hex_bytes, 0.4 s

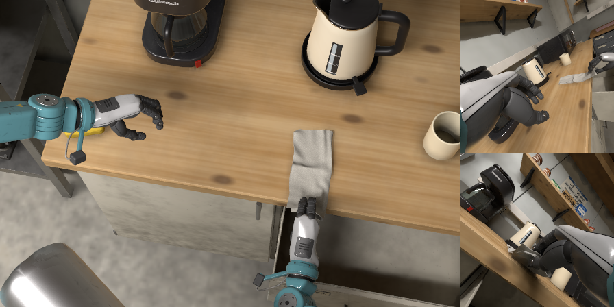R 131 1416 468, 19 55 81, 12 -84 53, 0, tips 15 39 125, 24 53 126, 7 51 127. L -198 1281 591, 43 90 -4, -77 35 -54, 26, tips 15 -26 124, 24 -67 126, 7 -67 125. Camera 2344, -2 92 38, 100 2 0

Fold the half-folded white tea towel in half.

80690675E9947FC807FFF80885C7DF7F67CE7F17FB7CF7E5800800800800800800BA4800800800800800800800800800
